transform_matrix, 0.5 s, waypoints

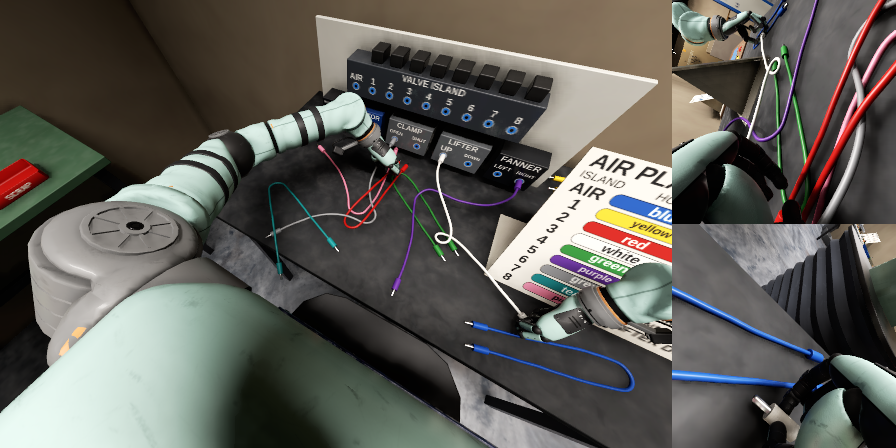R 331 -255 11, 20 18 -96, -86 50 -9, 2, tips 15 29 90, 16 48 92, 5 38 53. L 561 152 34, 33 -11 -94, 20 98 -4, 5, tips 14 -26 90, 15 -53 91, 5 -36 62. Base. Head 30 56. Camera 101 35 536, 40 28 -87, 50 -87 -5
right matrix: -0.462 -0.863 0.203 0.331 -0.850 0.496 0.175 -0.255 -0.252 -0.091 -0.963 0.011; gripper: 0.002; thumb: 0.015 0.029 0.090; index: 0.016 0.048 0.092; middle: 0.005 0.038 0.053
left matrix: -0.924 0.197 0.327 0.561 0.171 0.980 -0.107 0.152 -0.342 -0.043 -0.939 0.034; gripper: 0.005; thumb: 0.014 -0.026 0.090; index: 0.015 -0.053 0.091; middle: 0.005 -0.036 0.062
base: 0.000 0.000 0.000
head: 0.522 0.977

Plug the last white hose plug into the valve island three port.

right matrix: -0.461 -0.862 0.212 0.331 -0.851 0.497 0.170 -0.255 -0.252 -0.102 -0.962 0.012; gripper: 0.000; thumb: 0.016 0.045 0.079; index: 0.018 0.033 0.083
left matrix: -0.919 0.211 0.332 0.562 0.186 0.977 -0.106 0.151 -0.347 -0.036 -0.937 0.008; gripper: 0.007; index: 0.014 -0.054 0.091; middle: 0.006 -0.036 0.062
base: 0.000 -0.001 0.000
